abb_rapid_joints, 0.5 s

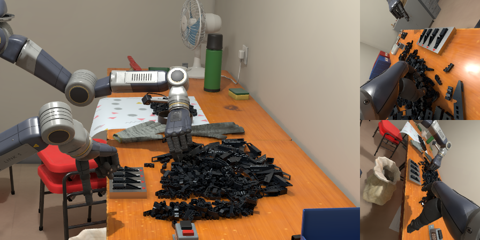R joints 88 40 -60 105 81 -94 -68, 405 -320 843, 26 3 -97, 41 90 14, 72, tips 15 -12 123, 16 105 124, 6 43 74, -9 40 67, -21 39 59. L joints -2 64 -18 32 56 -87 -101, 629 20 789, 22 -10 -97, 32 95 -3, 9, tips 15 -30 125, 15 -64 125, 7 -43 74, -10 -40 66, -21 -39 60. Torso joints 480. Base. Camera 413 -1566 1377, 13 95 -28, 99 -12 4
T_ROB_R: MoveAbsJ [88.4,40.4,-60.2,105.2,81.3,-93.8,-68.0], vmax, fine, tool0;
T_ROB_R: g_MoveTo 71.6;
T_ROB_R: Set_thumb [15.1,-12.3,123.0];
T_ROB_R: Set_index [15.5,105.5,123.8];
T_ROB_R: Set_middle [5.9,43.2,74.1];
T_ROB_R: Set_ring [-9.4,40.1,66.6];
T_ROB_R: Set_little [-21.0,39.4,59.3];
T_ROB_L: MoveAbsJ [-1.8,63.6,-17.7,32.1,55.8,-87.0,-101.2], vmax, fine, tool0;
T_ROB_L: g_MoveTo 8.9;
T_ROB_L: Set_thumb [15.3,-29.9,124.6];
T_ROB_L: Set_index [15.2,-64.1,125.4];
T_ROB_L: Set_middle [6.6,-43.5,74.1];
T_ROB_L: Set_ring [-9.9,-40.1,66.0];
T_ROB_L: Set_little [-21.1,-39.2,59.8];
Set_torso [480.5];
Set_base [0.0,0.0,0.0];

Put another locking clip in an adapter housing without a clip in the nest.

T_ROB_R: g_MoveTo 71.9;
T_ROB_R: Set_thumb [14.9,-11.9,123.1];
T_ROB_R: Set_index [15.7,105.6,124.2];
T_ROB_R: Set_middle [5.9,43.2,74.0];
T_ROB_R: Set_ring [-9.5,40.2,66.6];
T_ROB_R: Set_little [-20.9,39.5,59.3];
T_ROB_L: MoveAbsJ [-1.8,63.6,-17.7,32.1,55.7,-87.0,-101.2], vmax, fine, tool0;
T_ROB_L: g_MoveTo 0.0;
T_ROB_L: Set_thumb [14.8,-36.9,124.6];
T_ROB_L: Set_index [15.7,-57.4,125.5];
T_ROB_L: Set_middle [6.5,-43.5,74.0];
T_ROB_L: Set_ring [-9.9,-40.3,65.5];
T_ROB_L: Set_little [-20.8,-39.2,59.9];
Set_base [-0.3,-0.1,0.0];
